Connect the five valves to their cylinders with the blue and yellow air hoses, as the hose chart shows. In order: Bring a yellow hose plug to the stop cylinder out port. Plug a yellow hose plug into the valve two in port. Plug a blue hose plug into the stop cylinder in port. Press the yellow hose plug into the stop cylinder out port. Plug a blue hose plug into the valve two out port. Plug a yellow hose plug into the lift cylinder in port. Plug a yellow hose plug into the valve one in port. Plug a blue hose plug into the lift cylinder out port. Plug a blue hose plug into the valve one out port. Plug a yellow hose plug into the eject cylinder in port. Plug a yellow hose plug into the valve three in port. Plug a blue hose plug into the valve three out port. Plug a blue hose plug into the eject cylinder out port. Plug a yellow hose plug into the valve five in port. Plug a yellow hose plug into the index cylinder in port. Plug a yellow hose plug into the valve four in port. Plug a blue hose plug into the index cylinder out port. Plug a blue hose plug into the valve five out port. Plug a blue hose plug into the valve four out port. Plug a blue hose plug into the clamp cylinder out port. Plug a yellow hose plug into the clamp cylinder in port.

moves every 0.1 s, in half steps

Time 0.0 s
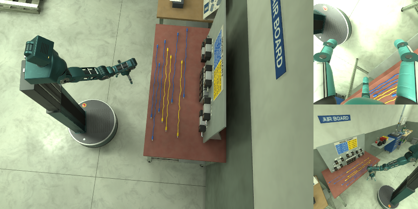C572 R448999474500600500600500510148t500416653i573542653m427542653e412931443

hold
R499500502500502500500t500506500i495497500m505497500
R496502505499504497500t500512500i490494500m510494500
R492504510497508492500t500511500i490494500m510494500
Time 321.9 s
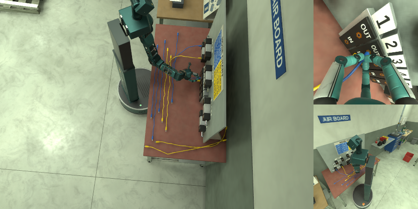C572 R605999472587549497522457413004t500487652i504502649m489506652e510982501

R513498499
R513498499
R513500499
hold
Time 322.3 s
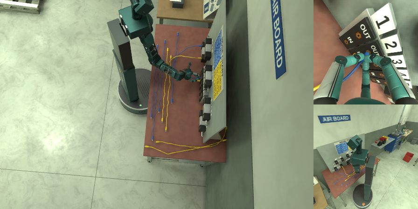C572 R605999472587550497522457413004t500487652i503502649m489507652e511982501

hold
hold
R516500498
R520500497
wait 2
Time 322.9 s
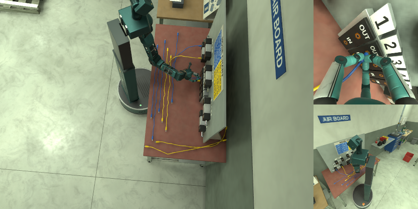C572 R606999472587549497522457413004t500486652i503502649m489506652e511982500

Ri498499499m507495497
Rt500507497i497498498m508495496
Rt500508497m509494496
Ri496497497m510494495
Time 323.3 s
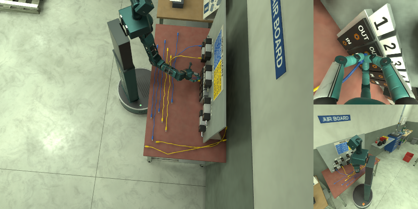C572 R607999472587549498522457413002t500487652i502501648m489506652e512982500

Rt500509496i495497496m511493494
Rt500510495i494497496m512492493
hold
R509502499
R509500499
hold
hold
R509500499
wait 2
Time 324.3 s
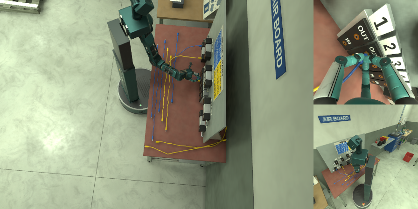C572 R607999472587549497522457413001t500487652i501501648m489506652e512982500

R513500499
R517500500
R515500500
hold
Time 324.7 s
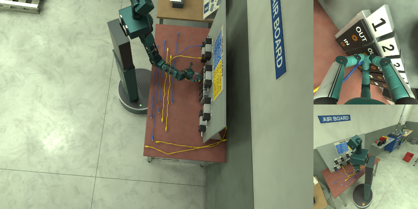C572 R608999471587549497522456413000t500489651i501501648m490506651e513981500

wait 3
R508502501
R509500499
hold
Ri495497497m512493493
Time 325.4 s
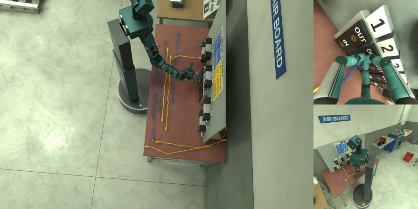C572 R609999471587549497522456413000t500489651i501501648m490506651e513981500

hold
Rm512493493
hold
Rt500498501i506503504m499500500
Rt500502499i501501501m505497498
Rt500506497i496498498m510494495
Rt500509496i491495495m512493493
R503500499
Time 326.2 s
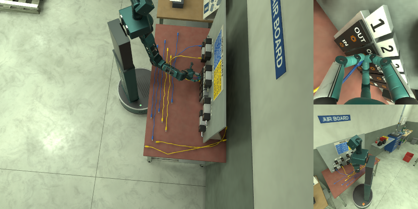C572 R609999471587549497522456413000t500489651i503502649m490506652e513981499

R504498500t500508496i493496495
Rt500507497i494497496m510494494
Rt500505497i496497497m509495495
Rt500502499i499499500m505497498
Ri498499499m505497497
Rt500501500i501500501m502499499
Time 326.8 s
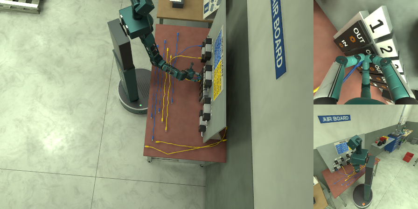C572 R610999471587549497522456413000t500489651i503502650m491505651e514981499

Rt500501500
Ri503501501
Rt500500501i506504502m499500501
Rt500497501i508505502m497502501
R498500499t500496502
R496500499t500495501i505503501
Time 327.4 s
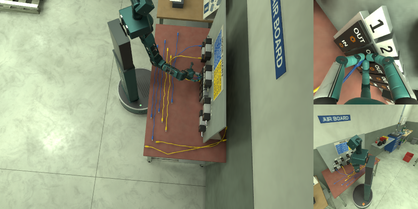C572 R610999471587549497522456413006t500488652i509505651m489506652e513981499

R492500499t500492501i508505501m495503500
R488502502t500492500i508505501m496502500
R482506502i505503501
R478508502t500500499i501500500
